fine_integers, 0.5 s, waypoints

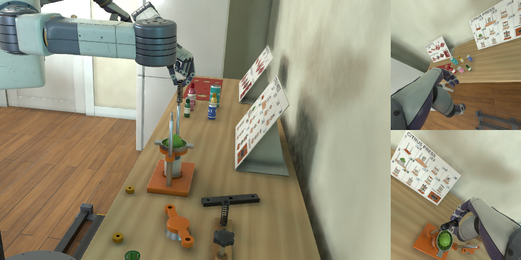R 524 -173 320, 3 -1 -100, 85 -53 3, 11, tips 15 32 124, 23 58 125, 6 59 125, -10 43 56, -22 42 51. L 471 328 383, 0 0 -100, -100 0 0, 52, tips 15 -13 124, 24 -80 125, 7 -80 125, -10 -40 66, -21 -39 60. Base. Camera 34 -1243 636, 43 82 -38, 90 -44 7
52358,-17295,31980,27252,15183,265,1094,1457,3238,12412,2321,5793,12502,623,5871,12535,-1037,4295,5616,-2205,4178,5063,47068,32820,38269,-22153,22188,-1,5227,1473,-1278,12444,2380,-7996,12538,656,-8014,12526,-974,-4016,6570,-2100,-3865,5986,0,0,0

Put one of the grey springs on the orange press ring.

52253,-17324,30682,27254,15186,264,0,1552,5286,11698,2125,4727,12102,565,4683,11997,-1073,4245,5591,-2152,4142,5119,47067,32817,38273,-22151,22188,-2,5254,1471,-1294,12445,2425,-7988,12537,653,-8020,12522,-979,-4013,6554,-2070,-3859,5995,1,9,-1
